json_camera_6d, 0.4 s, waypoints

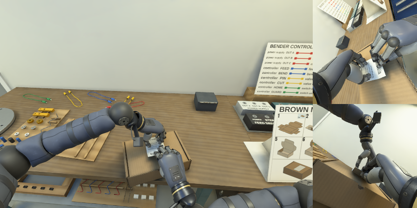R 6 192 536, -31 -6 95, -19 -97 -12, 0, tips 16 42 123, 22 52 126, 5 51 124, -11 47 120, -28 48 109. L -8 160 584, -1 76 65, -91 26 -32, 30, tips 15 -25 125, 21 -70 125, 4 -69 125, -12 -70 122, -27 -72 109. Base. Camera 1457, 0 -79 -61
{"right": {"position": [0.006, 0.192, 0.536], "rotation": [-0.931, 0.215, -0.296, -0.186, -0.975, -0.122], "gripper": 0.000, "thumb": [0.016, 0.042, 0.123], "index": [0.022, 0.052, 0.126], "middle": [0.005, 0.051, 0.124], "ring": [-0.011, 0.047, 0.120], "little": [-0.028, 0.048, 0.109]}, "left": {"position": [-0.008, 0.160, 0.584], "rotation": [0.411, 0.593, -0.692, -0.911, 0.259, -0.320], "gripper": 0.030, "thumb": [0.015, -0.025, 0.125], "index": [0.021, -0.070, 0.125], "middle": [0.004, -0.069, 0.125], "ring": [-0.012, -0.070, 0.122], "little": [-0.027, -0.072, 0.109]}, "base": [0.000, 0.000, 0.000]}

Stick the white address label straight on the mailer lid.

{"right": {"position": [0.006, 0.192, 0.536], "rotation": [-0.930, 0.215, -0.297, -0.187, -0.975, -0.120], "gripper": 0.000, "thumb": [0.018, 0.073, 0.107], "index": [0.018, 0.028, 0.114], "middle": [0.005, 0.042, 0.119], "ring": [-0.012, 0.044, 0.118], "little": [-0.028, 0.048, 0.109]}, "left": {"position": [-0.008, 0.176, 0.595], "rotation": [0.412, 0.593, -0.692, -0.911, 0.260, -0.320], "gripper": 0.030, "thumb": [0.015, -0.025, 0.125], "index": [0.021, -0.069, 0.125], "middle": [0.004, -0.070, 0.125], "ring": [-0.012, -0.069, 0.122], "little": [-0.027, -0.072, 0.109]}, "base": [0.000, 0.000, 0.000]}
